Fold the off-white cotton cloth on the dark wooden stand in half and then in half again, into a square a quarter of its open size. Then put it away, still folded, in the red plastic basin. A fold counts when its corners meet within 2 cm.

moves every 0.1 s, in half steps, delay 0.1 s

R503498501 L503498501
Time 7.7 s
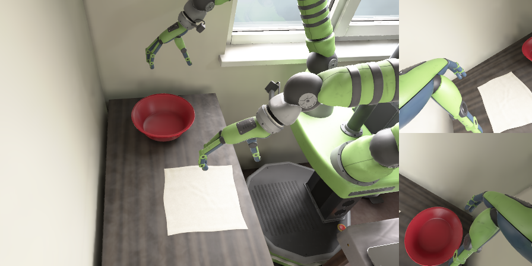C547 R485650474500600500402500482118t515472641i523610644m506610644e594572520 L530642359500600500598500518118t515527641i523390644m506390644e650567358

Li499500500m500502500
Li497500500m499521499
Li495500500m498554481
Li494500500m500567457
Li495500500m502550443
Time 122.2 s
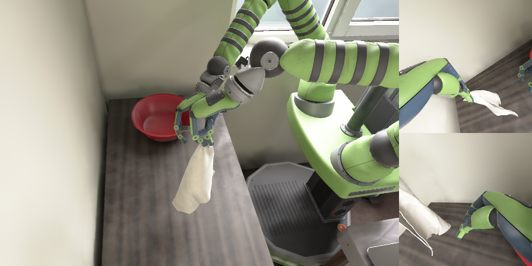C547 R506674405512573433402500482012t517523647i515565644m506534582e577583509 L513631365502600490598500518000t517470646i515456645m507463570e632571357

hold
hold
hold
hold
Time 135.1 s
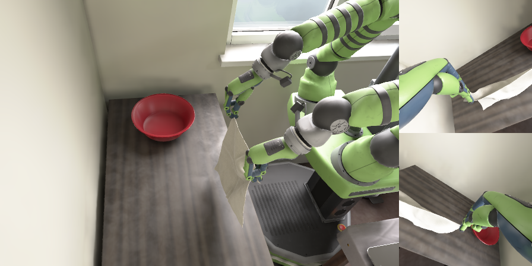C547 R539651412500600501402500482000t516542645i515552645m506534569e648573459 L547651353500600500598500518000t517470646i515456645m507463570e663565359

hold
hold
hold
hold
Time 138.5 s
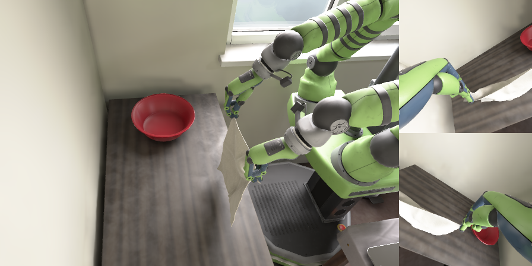C547 R539651412500600501402500482000t516542645i515552645m506534569e648573459 L547651353500600500598500518000t517470646i515456645m507463570e663565359

R488570503 L488568498
R477576501 L477576497
R461582499 L461580495
R446582495 L446582490
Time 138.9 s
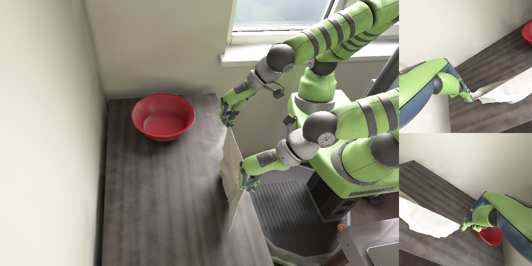C547 R536664412500600501402500482000t516542645i515552645m506534569e642576454 L543664352501600500598499518000t517470646i515456645m507463570e655567356

R433580491498498501500 L434580488
R426578490 L428578489
R424576489 L424576490
R424576489499500498500 L424576489499500498500e397546472
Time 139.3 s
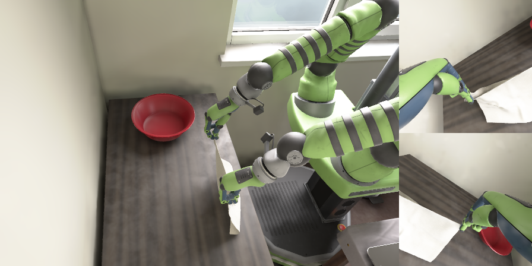C547 R523678409500600501402500482000t516542645i515552645m506534569e628581448 L531678350501600501598499518000t517470646i515456645m507463570e638572350

R423576487500500496500 L423576487
R421574488500500494500 L421574488500500496500
R419574488500500494500 L420574486500500494500
R420572490500500494500 L420572486501500493500
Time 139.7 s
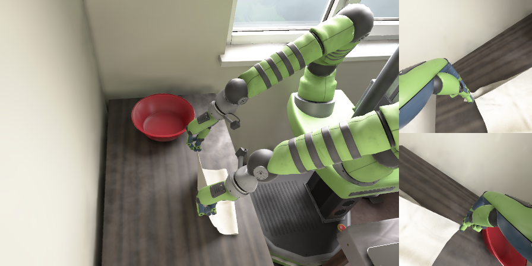C547 R510692407504600501402504482000t516542645i515552645m506534569e611590444 L518691347504600501598496518000t517470646i515456645m507463570e620582346

R422570489500500494500 L421570488501500493500
R426564488500500494500 L424564489
R431556490 L429556491499500498500
R433548491 L435548490
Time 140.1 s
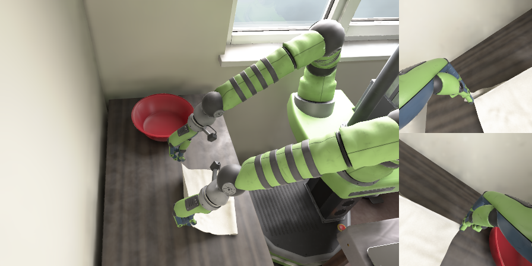C547 R496703404508600502402508482000t516542645i515552645m506534569e596601441 L504703345508600502598492518000t517470646i515456645m507463570e606594343

R437542490 L437542490500500500500
R435540490e445570488 L437540490
R435540490e447572492 L437540490
R438540491 L437538490
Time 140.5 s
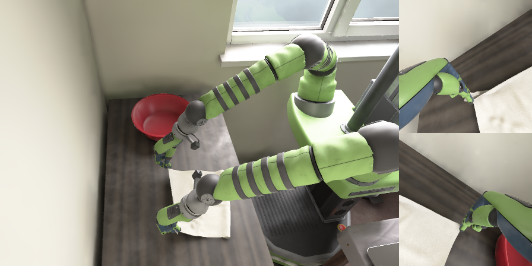C547 R487710403508600502402508482000t516542645i515552645m506534569e588609440 L494710343509600502598491518000t517470646i515456645m507463570e598602342

R442534492 L440534492
R449530493 L449528493
R468520496 L468518496
R485508500
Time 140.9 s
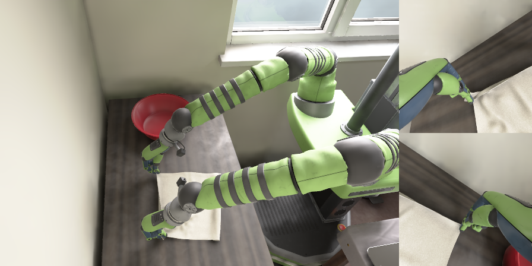C547 R477716401508600502402508482000t516542645i515552645m506534569e580620440 L484716341508600502598491518000t517470646i515456645m507463570e591612341

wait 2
L501498502
hold
Rt500513498i503483492m501501499 Lt499485499i503515492m500501498
Rt499498501i501494496m501500503 Lt499496500i501501496m500501502
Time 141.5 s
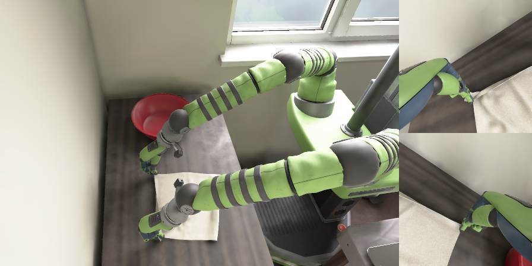C547 R475717401508600502402508482000t516542645i515552645m506534569e578623440 L483717341508600502598492518000t517470646i515456645m507463570e589615341

Rt498482502i500507498m500499506 Lt498508501i499482501m500504506
Rt498477502i500512499m500498507 Lt498512500i500485498m500502506
Rt498476501i500514500m500499505 Lt498514500i500482500m500501504
Rt498487500i500507500 Lt498507499i500492499m500500503
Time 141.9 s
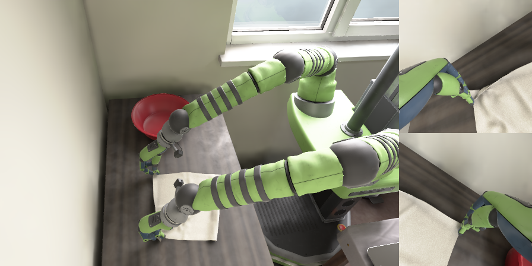C547 R475717401508600502402508482005t516526647i515561644m506531575e578623440 L483717341508600502598492518009t517478647i515442644m506466574e589615341

Rt499495500i500501500m500501503 Lt498503500i500496500m500500503
hold
R501488502 L501486502m500500503
R499470503t499499499m500501503 L501468502
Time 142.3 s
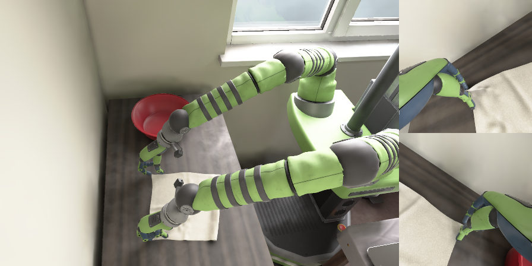C547 R475717401508600502402508482014t516519647i515564644m506531577e578623440 L483717341508600502598492518016t516482647i515436644m506466575e589614341

R503452501 L503452503t499500500m501500503
R510444502m500502503 L510444504
R528450504 L528448510m500500503
R550460505t499498499m500502503 L554460516m500500503e540450496
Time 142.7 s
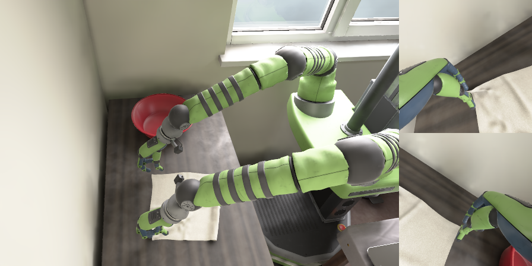C547 R476710401508600502402508482013t516520647i515564644m506531579e580618441 L484710341508600502598492518016t517482647i515436644m507467576e592610341

R572474507m500502503 L577474522e549440499
R588486509 L593486524m500500503
R595496510 L600494527
R595498510 L601496529
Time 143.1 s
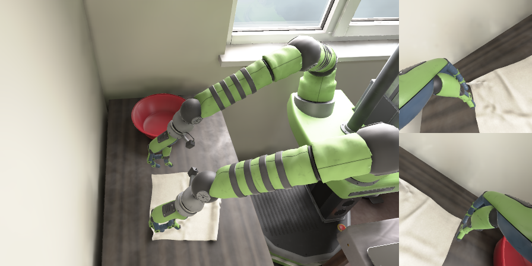C547 R486706401507600501402508482012t517521647i515564644m506533581e588609440 L494706344508600502598492518016t517482647i515436644m506467578e599601342

R588498509 L593498526m501500503
R575498508t499496498 L578498521
R552500506 L556498515
Rt499496498
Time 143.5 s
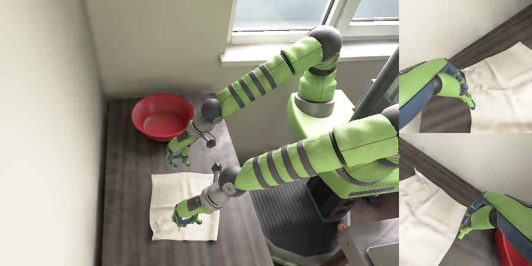C547 R502706403507600501402508482012t517522647i515564644m506533581e600600439 L512706348507600502598492518016t517482647i515436644m507467579e609589346

Rm500500502 Lt498500499m500500503
R503498503
L503498503
L503498503
